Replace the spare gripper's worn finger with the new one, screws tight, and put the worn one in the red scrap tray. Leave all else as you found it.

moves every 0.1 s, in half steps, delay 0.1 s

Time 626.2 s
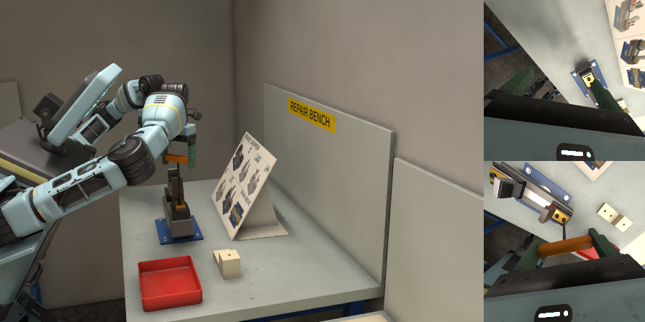C515 R447603612500600500589500454089e428579544 L418604686500600500585500448110e365585728

hold
hold
R500494500500508500500
R500488500500522500500e493482499
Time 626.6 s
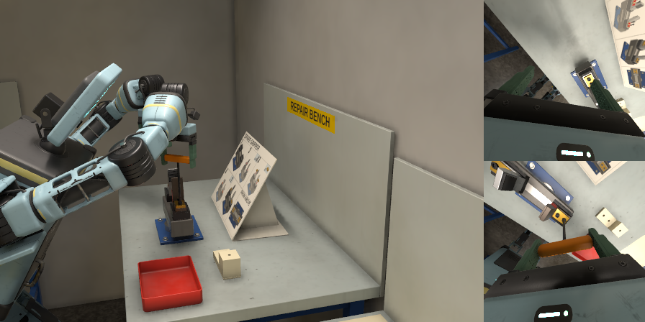C515 R447603612500600500591500458089e428579544 L418604686500600500585500448110e364585728

R500488500500560500500e491478495
R499494498500598500500e493480494
R497498499501614502500
R497500499501616502500
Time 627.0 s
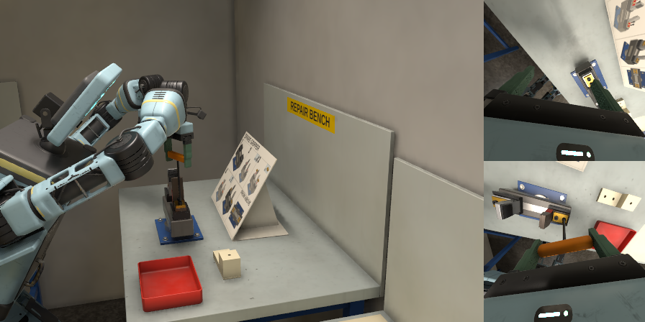C515 R447602612500600500557500418089e427575543 L418604686500600500585500448110e364585728

R497500499500616500500
R498498501500618500500
R498498501501618502500
R498500501501618502500
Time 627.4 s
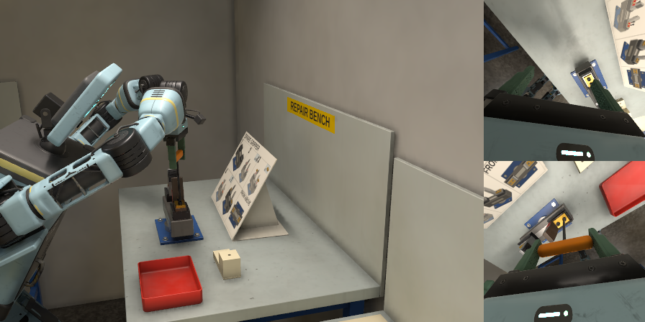C515 R447602612501600500484500401089e426573542 L418604686500600500585500448110e364585728

R500500500499618503500e490480498
R498498501499616503500
R498498501500618500500
R499500503500616500500
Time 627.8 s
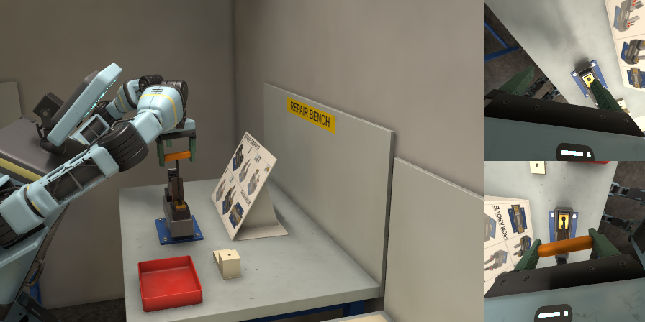C515 R446601612500600500409500459089e424569542 L418604686500600500585500448110e364585728

R501500502500618500500
R501500502501618502500
R500498500499618503500e485478500
R500498500498616501500
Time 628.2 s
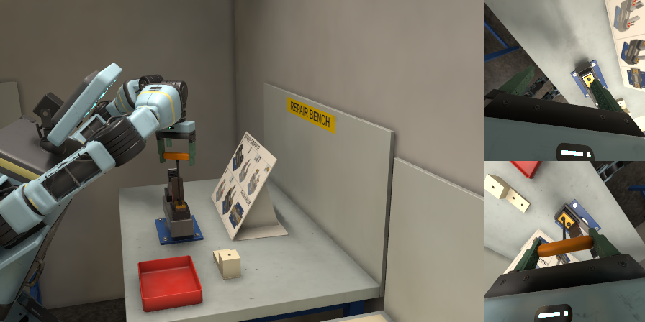C515 R447602612500600500406500535089e422566541 L418604686500600500585500448110e364585728

R501500502498616501500
R503500501500618500500
R502500499500616500500
R500498500500618500500e480474505
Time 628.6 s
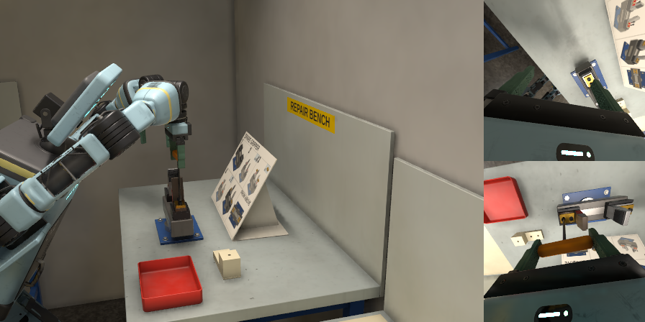C515 R447602612500600500478500597089e419561542 L418604686500600500585500448110e364585728

R500500500499618503500
R502498499499616503500
R502500499500618500500
R502500499500610500500
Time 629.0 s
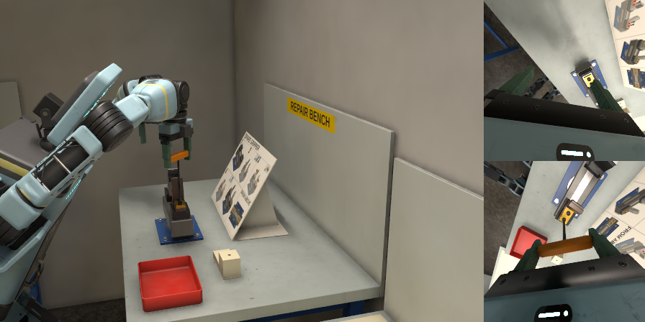C515 R447601612500600500552500586089e415557543 L418604686500600500585500448110e364585728

R499502498500568500500
R500504500500524500500
R500508500
R500510500e513512494
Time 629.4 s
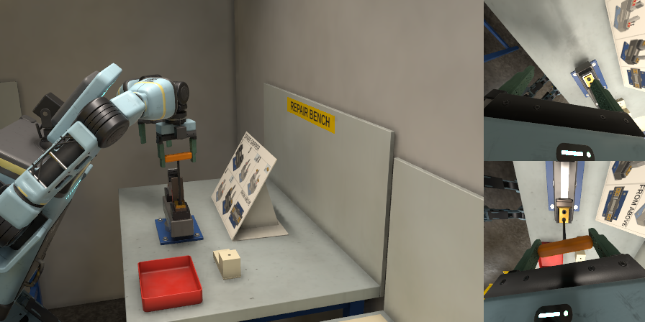C515 R447602612500600500588500547089e412554543 L418604686500600500585500448110e364585728

hold
R500502500
hold
hold
R500500500500450500500e522524495
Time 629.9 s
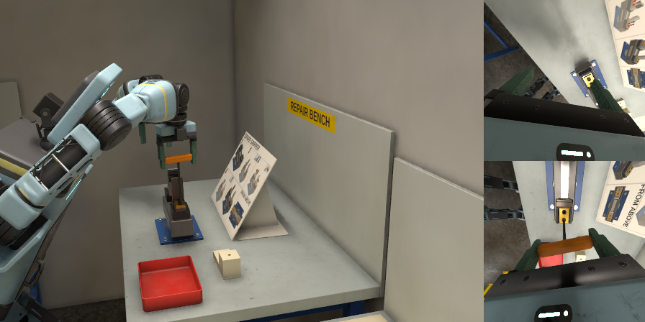C515 R447603612500600500588500548089e414556542 L418604686500600500585500448110e364585728

R501500502500402500500
R501500502501384502500
R500500500502380499500
R498500501502380499500
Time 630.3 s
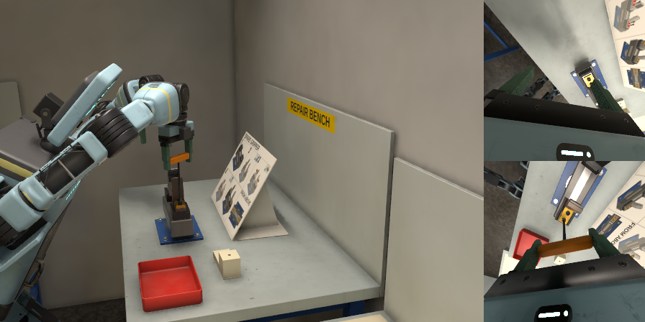C515 R447603612500600500557500582089e418561542 L418604686500600500585500448110e364585728

R498502501502382499500
R498502501502388499500e510512498
R500502500502394499500
R500502500502392499500
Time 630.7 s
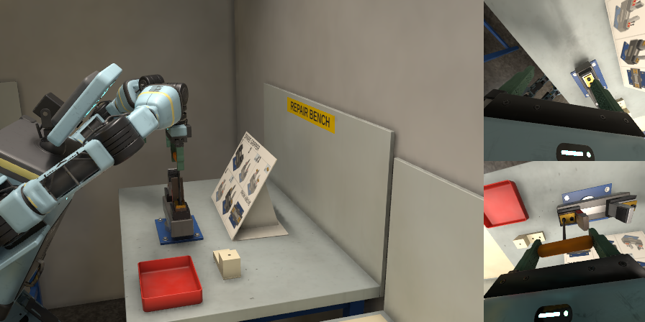C515 R447603612500600500462501593089e421565541 L418604686500600500585500448110e364585728

R500502500502386499500e512516501
R500502500502382499500
R500502500502380499500
R500502500502382499500
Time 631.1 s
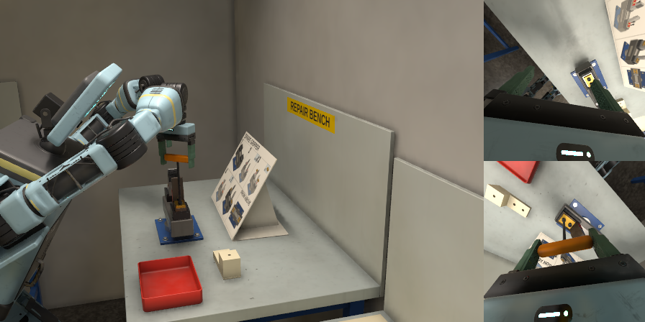C515 R447603612500600500406500533089e423568541 L418604686500600500585500448110e364585728

R500502500502380499500
R500502500502380499500
R501502502502382499500e507514501
R501502502502380499500
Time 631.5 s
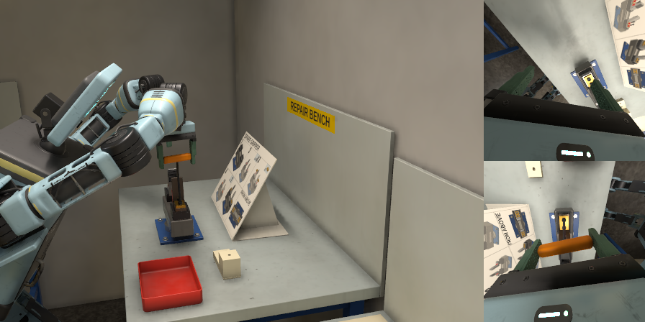C515 R447603612500600500409500458089e426573541 L418604686500600500585500448110e364585728

R501502502502380499500
R503502501503382501500
R503502501501380502500
R501502502502382499500
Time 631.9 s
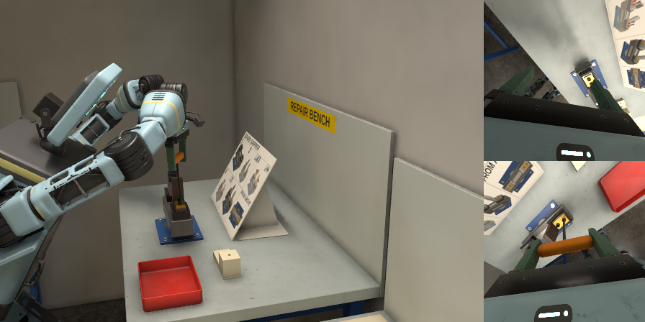C515 R447603612501600500476500403089e427576542 L418604686500600500585500448110e364585728

R501502502502382499500
R501502502502382499500
R501502502502382499500
R501502502500416500500
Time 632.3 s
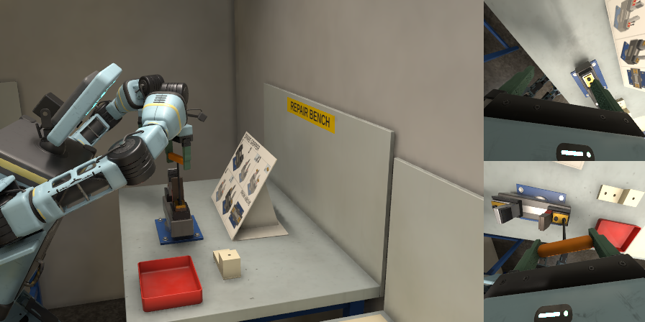C515 R447603612500600500569500428089e428579543 L418604686500600500585500448110e364585728

R501502502500464500500
hold
hold
R500494500500508500500e494484496
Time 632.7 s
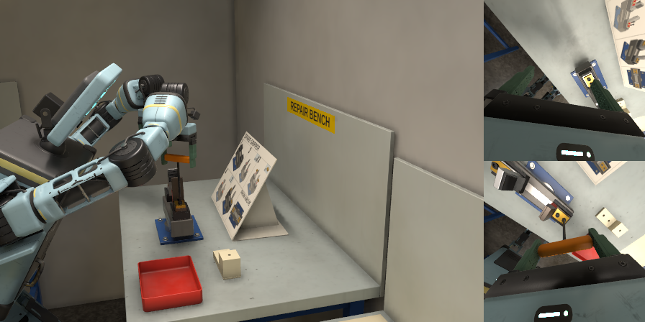C515 R447603612500600500591500459089e428580544 L418604686500600500585500448110e364585728

R500488500500522500500e491478495
R500488500500560500500e492480497
R498494501500598500500e494484496
R497498499500614500500
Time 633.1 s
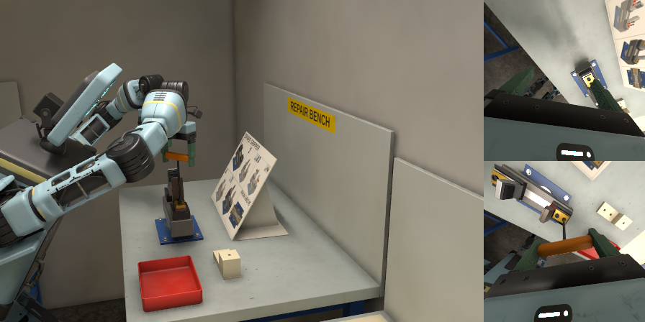C515 R447601612500600500580500440089e427576544 L418604686500600500585500448110e364585728

R497500499501616502500
R497500499501616502500
R498500501499618503500
R498498501498616501500
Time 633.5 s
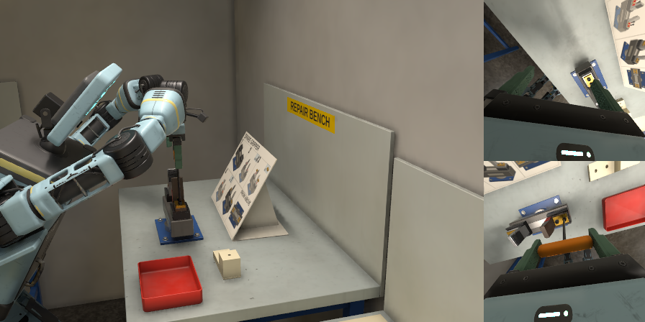C515 R447601612500600500516500401089e426574542 L418604686500600500585500448110e364585728

R498498501500616500500e489476496
R498498501500618500500
R500500500501616502500
R501500502501616502500
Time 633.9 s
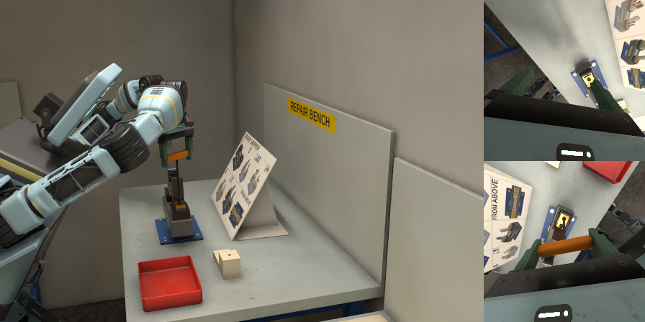C515 R447601612500600500427500432089e424570542 L418604686500600500585500448110e364585728

R501500502500618500500
R500498500498618501500
R498498501500618500500
R501500502500616500500e485476500
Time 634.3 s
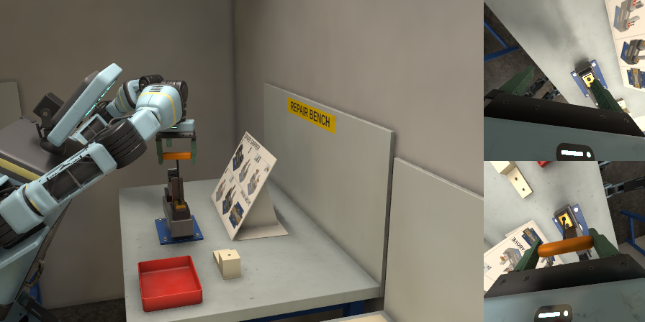C515 R447601612500600500401500513089e422567542 L418604686500600500585500448110e364585728

R503500501501616502500
R501498502501616502500
R500498500498618501500
R502500499498616501500
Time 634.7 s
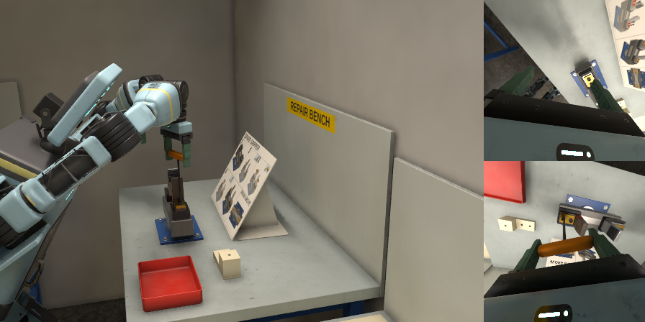C515 R447601612500600501447500585089e419562542 L418604686500600500585500448110e364585728

R502500499500618500500e482476504
R502500499501618502500
R500498500501618502500
R500500500498618501500
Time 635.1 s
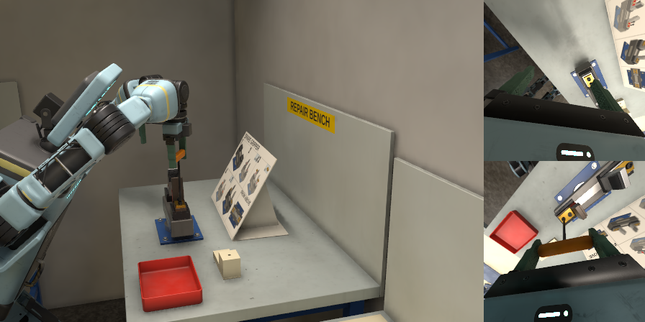C515 R447601612500600500532500595089e416558542 L418604686500600500585500448110e365585728

R500500500498608501500
R500502500500568500500
R502504499500524500500
R501508497
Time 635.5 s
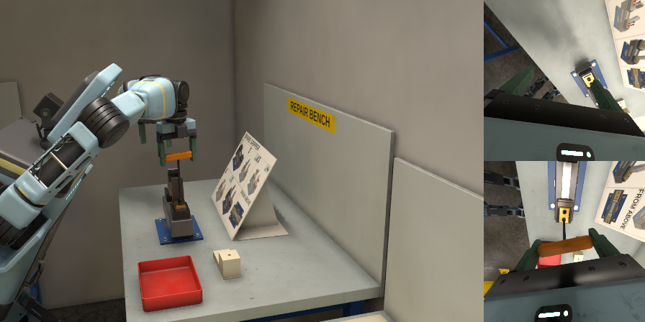C515 R447601612500600500587500549089e412554543 L418604686500600500585500448110e364585728

R500510500e512512492
R500506500
hold
hold
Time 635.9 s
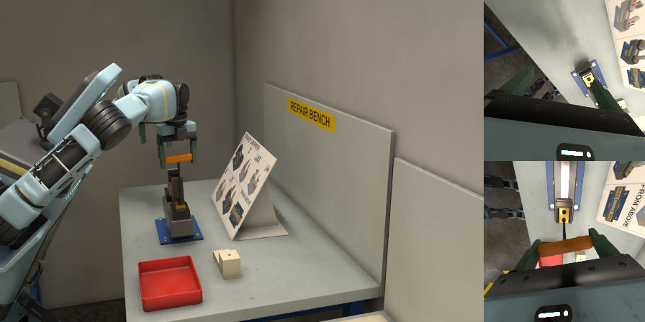C515 R447603612500600500588500548089e414556543 L418604686500600500585500448110e364585728

hold
R500500500500452500500e521524493
R501500502502402499500
R501502502502384499500
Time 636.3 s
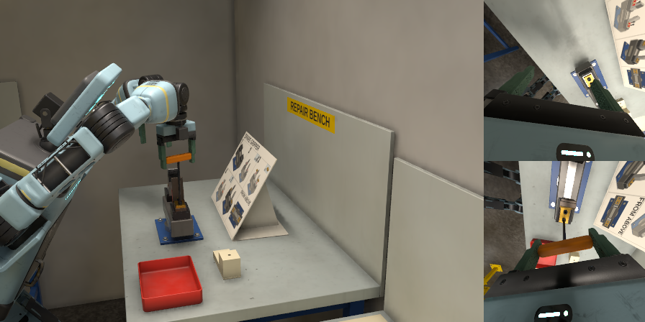C515 R447603612500600500573500568089e416558542 L418604686500600500585500448110e364585728

R501502502502382499500
R499502503502382499500
R498502501502382499500
R498502501502388499500e510512498
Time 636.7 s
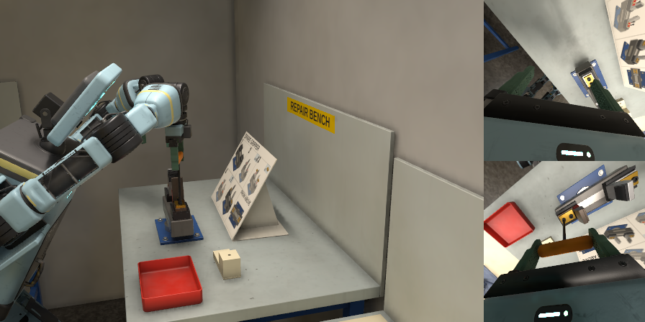C515 R447603612500600499494501600089e420563542 L418604686500600500585500448110e364585728

R500502500502392499500
R500502500502390499500
R500502500502386499500e508512499
R500502500502382499500
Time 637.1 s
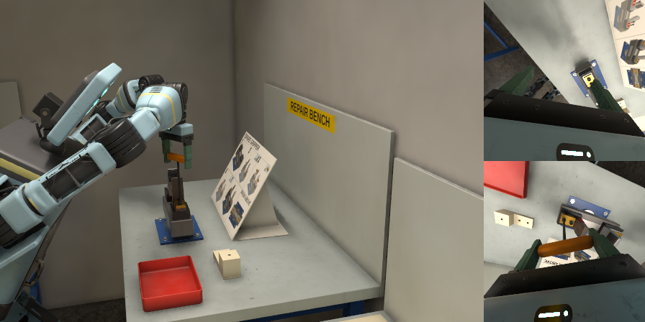C515 R447603612500600500422500563089e422567541 L418604686500600500585500448110e364585728

R500502500502380499500
R500502500502382499500
R500502500502382499500
R500502500502382499500
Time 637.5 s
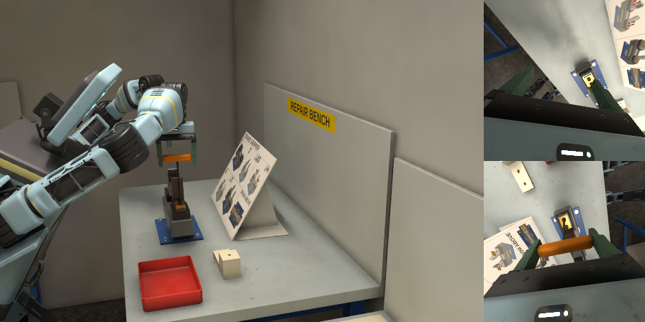C515 R447603612500600500402500479089e424570541 L418604686500600500585500448110e364585728

R500502500502382499500
R501502502500380500500
R503502501500382500500
R502502499502382499500
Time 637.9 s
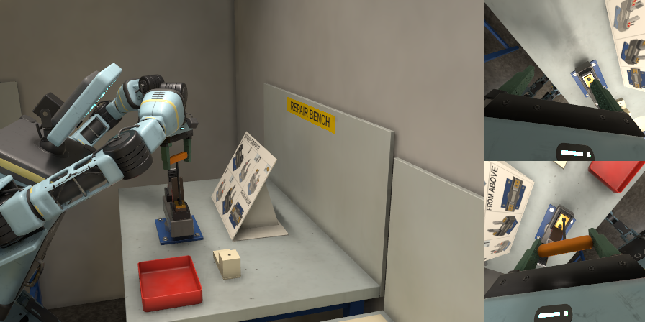C515 R447603612500600499456500410089e426574542 L418604686500600500585500448110e364585728

R502502499502382499500e505508502
R503502501500380500500
R503502501500382500500
R503502501500382500500
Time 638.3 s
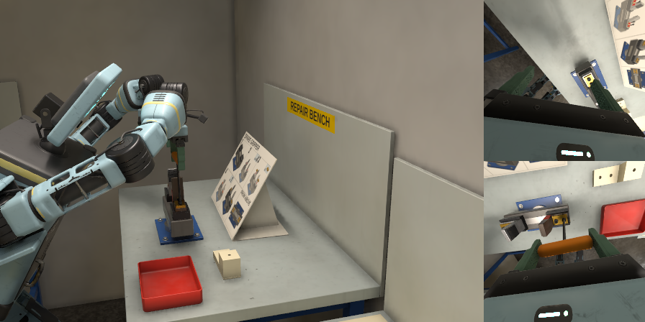C515 R447603612500600500531500405089e427577543 L418604686500600500585500448110e364585728

R501502502502382499500
R501502502502416499500
R501502502500462500500
hold
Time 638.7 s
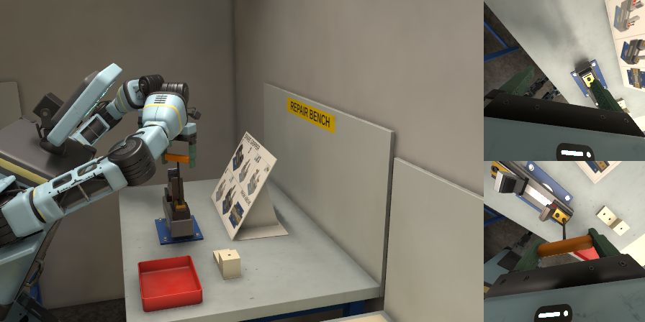C515 R447603612500600500591500457089e428579544 L418604686500600500585500448110e365585728

hold
R500494500500510500500e495486498
R498488501500524500500e492480497
R498488501500560500500e492480497
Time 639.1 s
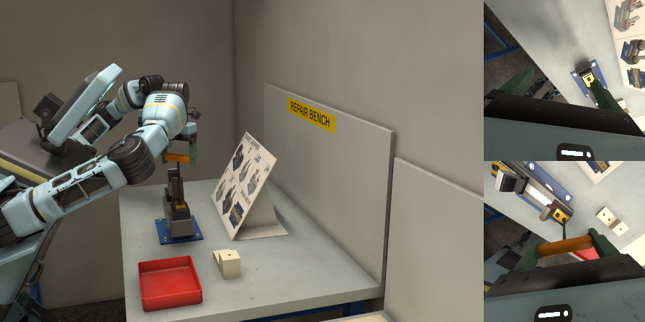C515 R447602612499600500589500455089e428578544 L418604686500600500585500448110e365585728

R497494499500596500500
R499498498500614500500
R499500498500618500500
R498500501500616500500
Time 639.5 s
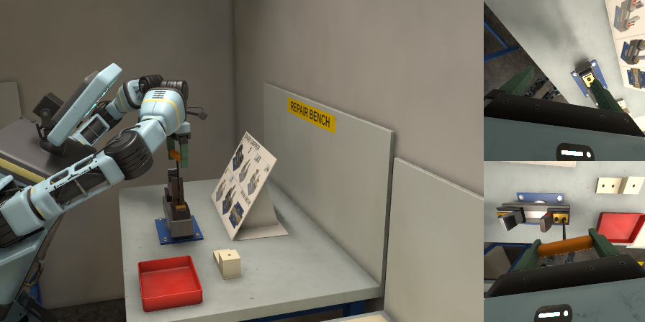C515 R447601612500600500538500407089e426575543 L418604686500600500585500448110e364585728

R496500502501616502500
R498498501501618502500
R500498500499618503500e489480496
R498498501498616501500
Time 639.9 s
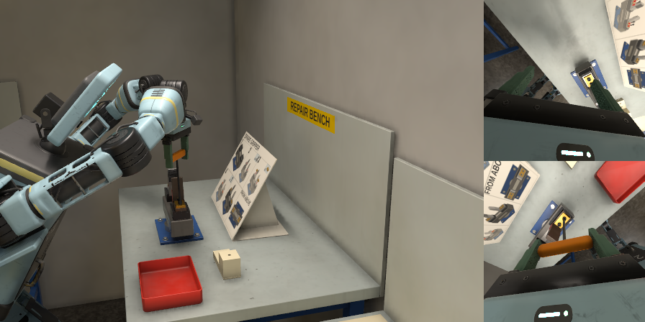C515 R447601612500600500453500412089e425572542 L418604686500600500585500448110e364585728

R498500501500618500500
R498500501500616500500
R500500500501618502500
R501500502501616502500
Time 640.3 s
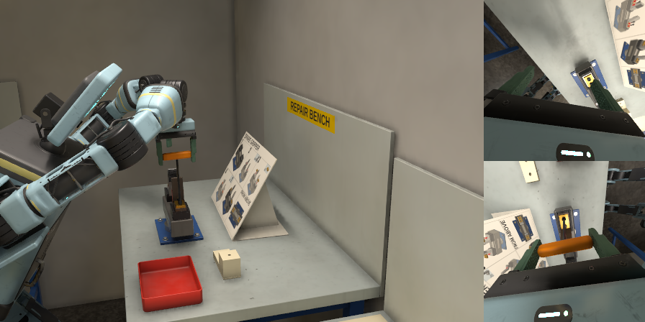C515 R446601612500600500402500480089e423568542 L418604686500600500585500448110e364585728

R501500502500616500500e487478500
R501498502498618501500
R500498500498616501500
R502500499500616500500
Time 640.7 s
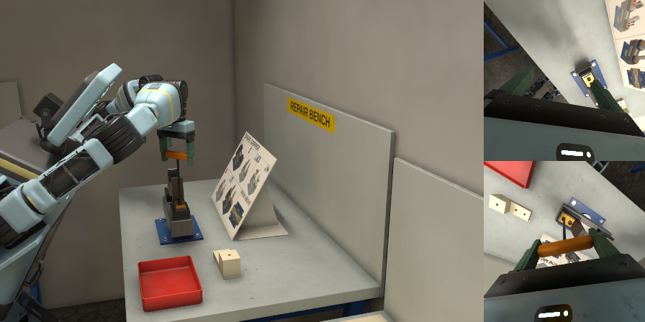C515 R447601612500600500422500563089e421564542 L418604686500600500585500448110e364585728

R503500501500618500500
R503498501501618502500e482476504
R500498500501616502500
R500500500498616501500
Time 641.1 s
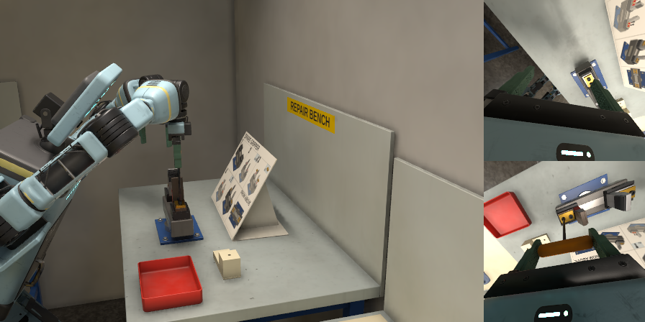C515 R447601612500600500489500599089e418560542 L418604686500600500585500448110e364585728

R502500499498616501500
R502500499500616500500
R499500498501610502500
R499502498501568502500
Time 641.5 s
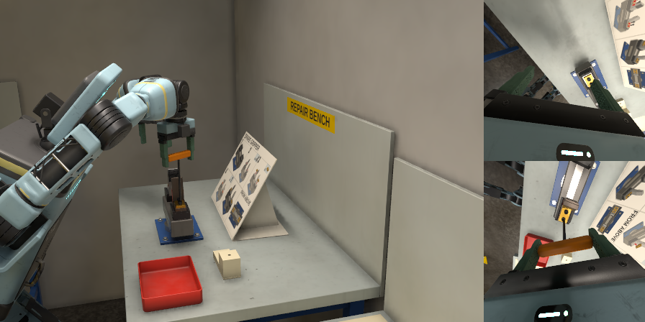C515 R447601612500600500576500565089e414556543 L418604686500600500585500448110e364585728

R500504500500526500500
R500508500
R500510500e509510496
Re511512495
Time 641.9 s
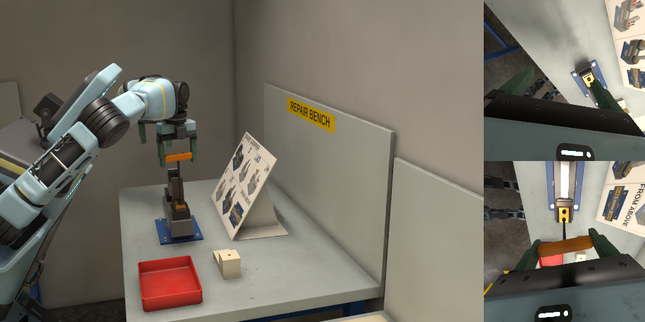C515 R447602612500600500588500547089e413554543 L418604686500600500585500448110e364585728

hold
hold
R500500500500450500500e522522495
R501500502500400500500
